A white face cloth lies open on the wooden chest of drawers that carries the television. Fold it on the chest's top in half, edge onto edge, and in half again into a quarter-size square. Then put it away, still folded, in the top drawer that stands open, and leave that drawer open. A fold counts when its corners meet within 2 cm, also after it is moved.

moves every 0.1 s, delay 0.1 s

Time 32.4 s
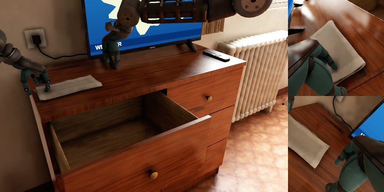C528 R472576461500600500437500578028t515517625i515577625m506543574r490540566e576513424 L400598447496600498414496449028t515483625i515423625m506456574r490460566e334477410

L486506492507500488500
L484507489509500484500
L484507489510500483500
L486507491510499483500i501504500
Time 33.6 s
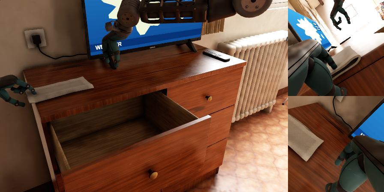C528 R472576461500600500437500578028t515517625i515577625m506543574r490540566e576513424 L392603442557574534436567462027t515483625i515425626m506456574r490460566e350500399

L506492504506500490500
L506494504504500494500i500498500
hold
L500499500
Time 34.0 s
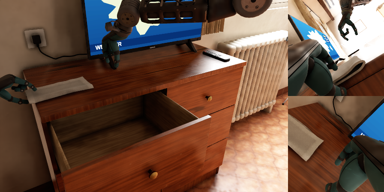C528 R472576461500600500437500578028t515517625i515577625m506543574r490540566e576513424 L394600443566564539445577467027t515483625i515425626m506456574r490460566e354503400

hold
L500500500t500495500i500504500
Lt500494500i500506500
Lt500494500
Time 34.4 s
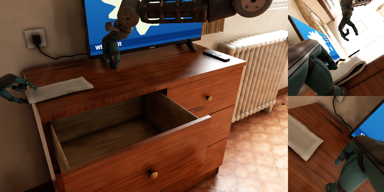C528 R472576461500600500437500578028t515517625i515577625m506543574r490540566e576513424 L394600443566564539445576467025t515481625i515426626m506456574r490460566e353503400

Lt500495500i500506500
Lt500495500i500506500
Lt500495500i500506500
Lt500494500i500506500
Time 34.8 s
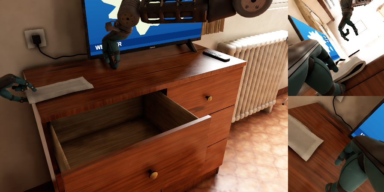C528 R472576461500600500437500578028t515517625i515577625m506543574r490540566e576513424 L394600444565564539445576467015t515475625i515433626m506456574r490460566e353503400

Lt500494500i500506500
Lt500494500i500507500
Lt500494500i501507500
Lt500494500i501507500
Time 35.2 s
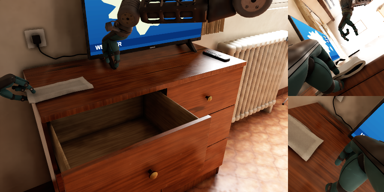C528 R472576461500600500437500578028t515517625i515577625m506543574r490540566e576513424 L394600443565564539445576467004t515468625i516441626m506456574r490460566e353503400

Lt500494499i501507499
Lt500493499i501508498
Lt500493499i501509498
Li500504499
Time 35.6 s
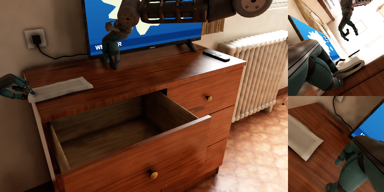C528 R472576461500600500437500578028t515517625i515577625m506543574r490540566e576513424 L394600444566564539445576467000t515464625i516444627m506456574r490460566e353503400

Lt501490497i502512497
Lt502481493i504521492m500500497r500500497
Lt503473489i505529488
Lt503474489m500500497r500500497
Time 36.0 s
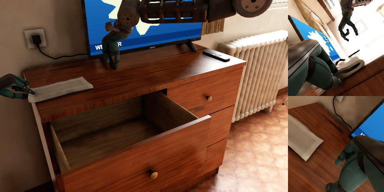C528 R472576461500600500437500578028t515517625i515577625m506543574r490540566e576513424 L394600444566564539445577467000t515462625i516445626m506456572r490460564e353503400

Lm500500497r500500497
Lm500500497
Lm500500497r500500497
Lm500500497r500499497
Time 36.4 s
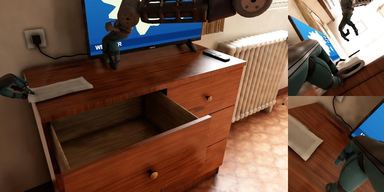C528 R472576461500600500437500578028t515517625i515577625m506543574r490540566e576513424 L394600444566564540445577467000t515463625i517446626m506456568r490460560e353503400

Lm500500497
L503496502498500503500m500500497r500499497
L507489505495500508500m500500497r500499498
L511483508492500512500m500499498
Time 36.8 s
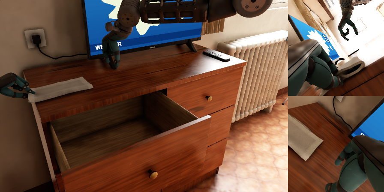C528 R472576461500600500437500578028t515517625i515577625m506543574r490540566e576513424 L395598444562569537441572465000t515463625i517447626m506456565r490458557e349498398

L515479511490500514500t502477491i504523490m500499498r500499499
L517479511490500516500t502476490i504525489m500499499
L518479511490500516500t503474489
L519480511490500515500i505526488
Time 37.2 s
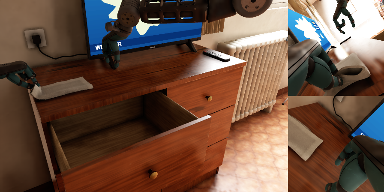C528 R472576461500600500437500578028t515517625i515577625m506543574r490540566e576513424 L401590448545585526427552455000t515463625i516447626m506455563r490457556e337482398

L519482512490500515500
L519484512490500516500
L520485513490500516500
L518487512490501514500r500499500
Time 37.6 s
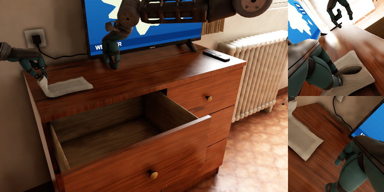C528 R472576461500600500437500578028t515517625i515577625m506543574r490540566e576513424 L408584453524596513418527449000t515463625i516447626m506455563r490457556e333473403

L516489511492500512500
L514491511493500512500
L514492509493500511500e500502522
L512492510493500511500e501504519
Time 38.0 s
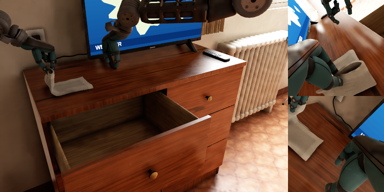C528 R472576461500600500437500578028t515517625i515577625m506543574r490540566e576513424 L414580457507600502415507447000t515463625i516448626m506455563r490456556e332472413

L509495503
hold
L500500499499500500500
L500500501
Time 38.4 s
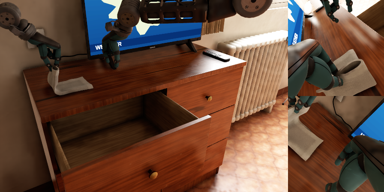C528 R472576461500600500437500578028t515517625i515577625m506543574r490540566e576513424 L416579457502600498415500447000t515463625i516448626m506455563r490456556e332473416

hold
hold
L506503504497500505500
L512507509494500510500
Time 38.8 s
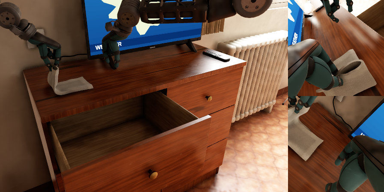C528 R472576461500600500437500578028t515517625i515577625m506543574r490540566e576513424 L416579458499600496415497447000t515463625i516448626m506455563r490456556e333475417

L518509513492501513500
L519510512490501515500
L519510512490500516500
L520511513490500517500
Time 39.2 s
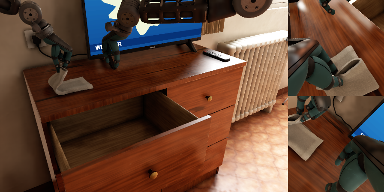C528 R472576461500600500437500578028t515517625i515577625m506543574r490540566e576513424 L423583463479596483418473449000t515463625i517448626m506455563r490456556e340488426

L521514514490500517500
L522516516490500516500
L523518516490500515500
L523519515490501515500
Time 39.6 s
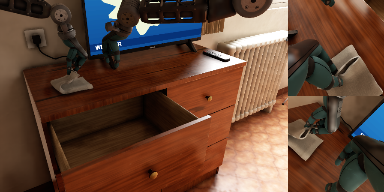C528 R472576461500600500437500578028t515517625i515577625m506543574r490540566e576513424 L431589469458586469427448455000t515463625i517448626m506455563r490456556e357503439

L519516512492501512500
L513511508495500508500
L505506504
hold
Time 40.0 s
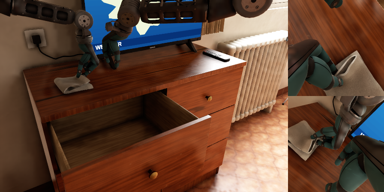C528 R472576461500600500437500578028t515517625i515577625m506543574r490540566e576513424 L437594472448577463434436460000t515463625i517448626m506455563r490456556e370509446

L500501500500500500500
hold
hold
hold
L500499500t503475490i505523490
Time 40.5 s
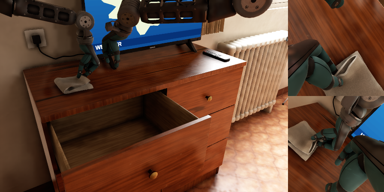C528 R472576461500600500437500578028t515517625i515577625m506543574r490540566e576513424 L437594472448577463434436460000t515463625i517448626m506455563r490456556e370509446

L500498500t502488495i502510496m500501503r500502503
L500497500t501508499i499485501m500501506r500503506
L500497500t500518499i498477501m500502508r500501506
L500497500t500520500i499479499m500502506r500502507
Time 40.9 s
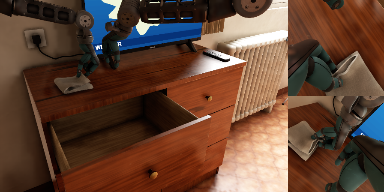C528 R472576461500600500437500578028t515517625i515577625m506543574r490540566e576513424 L437593472448577463434436460008t515470624i516437627m506456569r490459561e369508446

L500498500i499485499m500501504r500501505
L500498501t500505500i500494499m500500502
L501497501i500498500m500499503
L503497502
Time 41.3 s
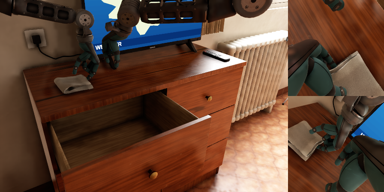C528 R472576461500600500437500578028t515517625i515577625m506543574r490540566e576513424 L437592472448577463434436460028t515483625i515423626m506457573r490460566e369508446

L505496503
L508492505501500499500
L509487506503500496500
L509479506506500492500
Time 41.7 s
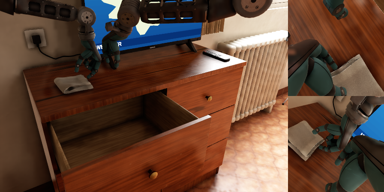C528 R472576461500600500437500578028t515517625i515577625m506543574r490540566e576513424 L440589474450579464433438459028t515483625i515423626m506457574r490460566e370508447

L506473505507500489500
L498473500507501490500
L488477496506501493500e472483490
L478475491505501494500
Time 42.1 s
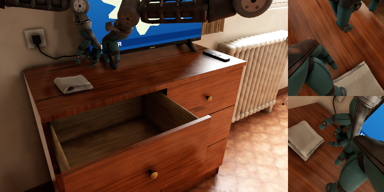C528 R472576461500600500437500578028t515517625i515577625m506543574r490540566e576513424 L440579475460588473425452454028t515483625i515423626m506457574r490460566e360503443

L470471490506501493500
L464472487506501492500
L460476485506501492500
L457482485505500492500
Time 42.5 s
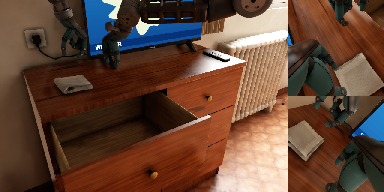C528 R472576461500600500437500578028t515517625i515577625m506543574r490540566e576513424 L426568470470594482420465452028t515483625i515423626m506457574r490460566e342488433

L456486485505500493500
L456489485504500493500
L457490485503500494500
L461491487503500495500
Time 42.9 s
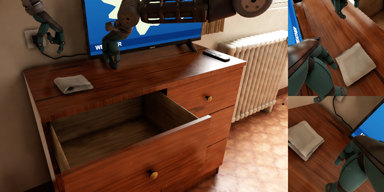C528 R472576461500600500437500578028t515517625i515577625m506543574r490540566e576513424 L409562464479597488417476450028t515483625i515423626m506457574r490460566e330466420

L468493489503500495500
L476495492502500496500
L483497494
L492499497500500499500
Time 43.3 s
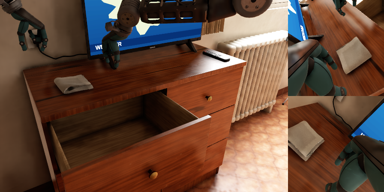C528 R472576461500600500437500578028t515517625i515577625m506543574r490540566e576513424 L398560460485598491416482450028t515483625i515423626m506457574r490460566e327451414

hold
L500500500
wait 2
R500501500500499500500
R499503501500498499500
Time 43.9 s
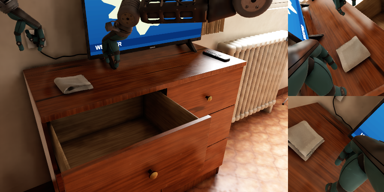C528 R472576461500600500437500578028t515517625i515577625m506543574r490540566e576513424 L397560460485598491415482450028t515483625i515423626m506457574r490460566e327451414

R498505501500496497500
R496508502499493495500e491505505
R494511502498490493500e488507505
R493512503497488492500e485508507
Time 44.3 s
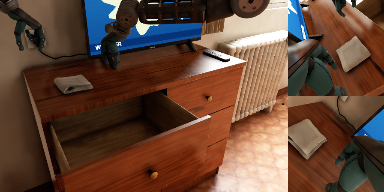C528 R471579462505600499431504572028t515517625i515577625m506543574r490540566e573515426 L397560460485598491415482450028t515483625i515423626m506457574r490460566e327451414

R491513504497485491500e482509509
R489513504497483491500e480509511
R486512504496480492500e478509512
R484511503495478493500e476508513
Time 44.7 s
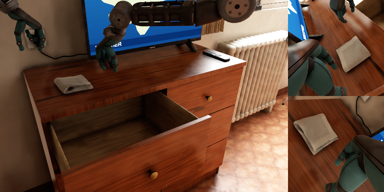C528 R468584463518598497418517555028t515517625i515577625m506543574r490540566e564519430 L397560460485598491416482450028t515483625i515423626m506457574r490460566e327451414

R482509503495476494500e475508514
R479506503495474496500e473507515
R477503503495472498500e472506515
R475500503495471500500e471504515
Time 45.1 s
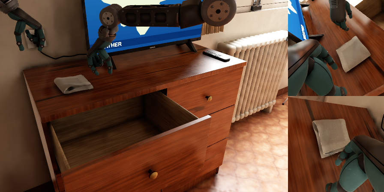C528 R460587464526596498406526521028t515517625i515577625m506543574r490540566e553521436 L397560460485598491415482450028t515483625i515423626m506457574r490460566e327451414

R473498502495472502500e471503515
R472495501495472504500e472502515
R473492501495473506500e473501515
R473490501496474507500e475500513
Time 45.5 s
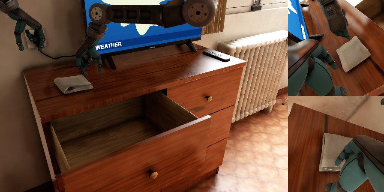C528 R448586465523597501405522480028t515517625i515577625m506543574r490540566e542522442 L397560460485598491415482450028t515483625i515423626m506457574r490460566e327451414

R474489501497477509500e477498512
R476489499497479509500e479498511
R479489499497482509500e482497509
R481490499498485508500e484498508
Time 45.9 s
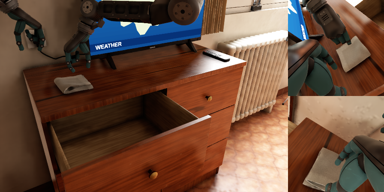C528 R437582465510599501414509449028t515517625i515577625m506543574r490540566e533522447 L397560460485598491415482450028t515483625i515423626m506457574r490460566e327451414

R485491500499488507500e487498506
R489494500499491505500
R494496500499495503500
R497498500
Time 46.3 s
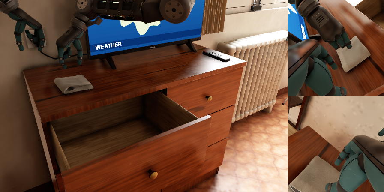C528 R431578465501600500423501436028t515517625i515577625m506543574r490540566e528521449 L397560460485598491415482450028t515483625i515423626m506457574r490460566e327451414

hold
hold
hold
R501510500
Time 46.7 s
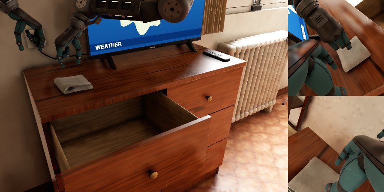C528 R431578465500600500423500436028t515517625i515577625m506543574r490540566e528521449 L397560460485598491415482450028t515483625i515423626m506457574r490460566e327451414

R500520499
R500527499501499501500
R500529500
R501529500
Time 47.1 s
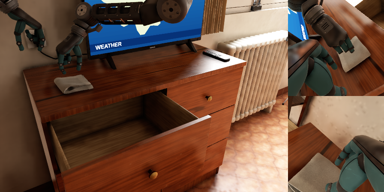C528 R431588465500600500424500435028t515517625i515577625m506543574r490540566e526521448 L397560460485598491416482450028t515483625i515423626m506457574r490460566e327451414

R500527500
R499522500
R500516500
R500508500
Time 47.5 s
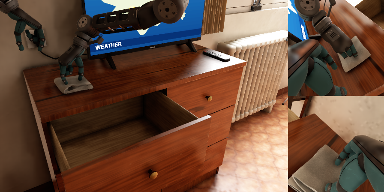C528 R431597465500600500424500435028t515517625i515577625m506543574r490540566e523521447 L397560460485598491415482450028t515483625i515423626m506457574r490460566e327451414

R500503500500501500500
R501502500500505500500t500501500
R503502498500510500500
R505502496500514500500i499500501
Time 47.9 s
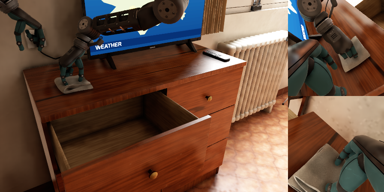C528 R431598464499600501420500441028t514517624i515576625m506543574r490540566e525522446 L397560460485598491415482450028t515483625i515423626m506457574r490460566e327451414

R507502495500516500500
R510502493499518500500t502500500
R512502492499520500500i500499500
R514502490500520500500
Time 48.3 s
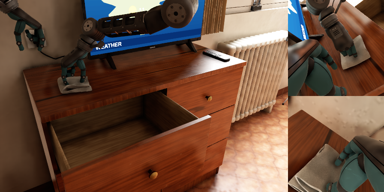C528 R434598462499600500407500462027t514519624i514577626m506543574r490540566e532524438 L397560460485598491415482450028t515483625i515423626m506457574r490460566e327451414

R515502490500520500500t503499500
R516502489500520500500t503498500
R516502488500520500500i501498500
R517502487500520499500
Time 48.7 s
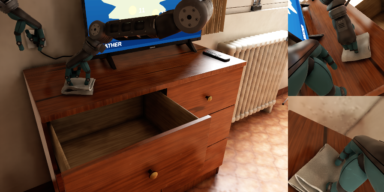C528 R439598458499600501401499489027t515518624i515577626m506543574r490540566e540525425 L397560460485598491415482450028t515483625i515423626m506457574r490460566e327451414

R518502487499520499500
R518502487499520500500
R519502487500520500500i500498499
R519502487500520500500t501498500
